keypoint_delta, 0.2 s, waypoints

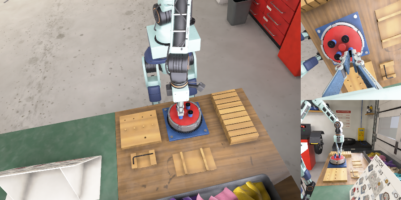R 33 772 548, 0 100 0, 5 0 -100, 8. Base. Camera 903, -10 77 62, 99 13 0

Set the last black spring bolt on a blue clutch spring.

R500507501501499495500499504 B500500500
